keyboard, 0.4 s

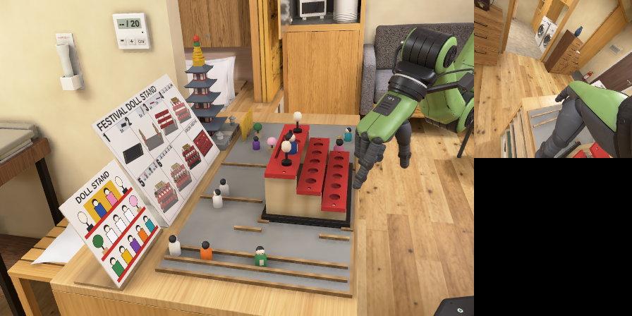R 231 372 654, 1 100 2, -86 2 -50, 71, tips 15 -12 123, 15 105 124, 6 43 74, -10 40 66. Base. Camera 592, -3 45 89, 100 7 0

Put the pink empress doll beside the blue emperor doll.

> a61 f3 w42 k5 e3 j14 x31 thumb 0 19 1 index 0 -18 1
